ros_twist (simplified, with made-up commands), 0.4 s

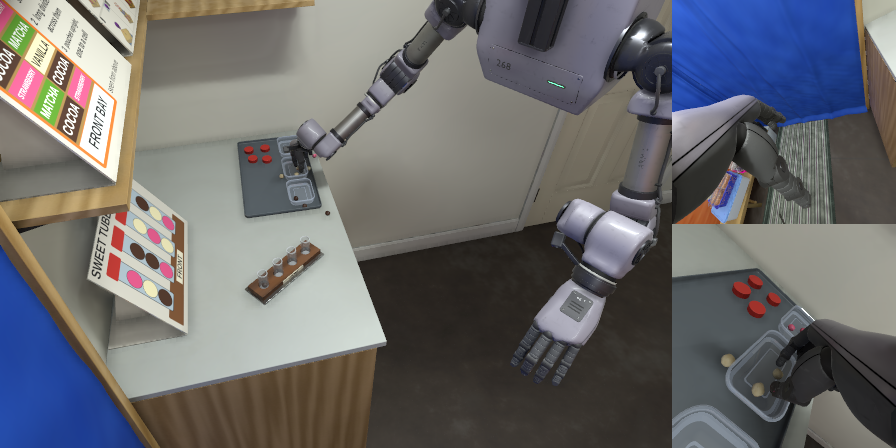R 189 -669 24, 0 0 -100, -38 -92 0, 12, tips 15 27 124, 22 65 126, 5 43 74, -11 40 66, -27 38 59. L 457 313 314, 0 0 -100, -100 0 0, 96, tips 15 12 123, 26 -105 124, 5 -106 125, -16 -106 122, -40 -102 103. Base. Camera 1023 394 1040, -50 -52 -70, -72 69 0

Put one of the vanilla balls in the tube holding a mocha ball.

right_twist: {linear: {x: 0.000, y: 0.000, z: 0.000}, angular: {x: 0.00, y: 0.00, z: 0.00}}
right_gripper: {position: 0.001}
right_thumb: {thumb_x: 0.000, thumb_y: 0.016, thumb_z: 0.000}
right_index: {index_x: -0.001, index_y: -0.020, index_z: 0.000}
right_middle: {middle_x: 0.000, middle_y: 0.000, middle_z: 0.000}
right_ring: {ring_x: 0.000, ring_y: 0.000, ring_z: 0.000}
right_little: {little_x: 0.000, little_y: 0.000, little_z: 0.000}
left_twist: {linear: {x: 0.000, y: 0.000, z: 0.000}, angular: {x: 0.00, y: 0.00, z: 0.00}}
left_gripper: {position: 0.096}
left_thumb: {thumb_x: 0.000, thumb_y: 0.000, thumb_z: 0.000}
left_index: {index_x: 0.000, index_y: 0.000, index_z: 0.000}
left_middle: {middle_x: 0.000, middle_y: 0.000, middle_z: 0.000}
left_ring: {ring_x: 0.000, ring_y: 0.000, ring_z: 0.000}
left_little: {little_x: 0.000, little_y: 0.000, little_z: 0.000}
cmd_vel: {linear: {x: 0.000, y: 0.000}, angular: {z: 0.000}}
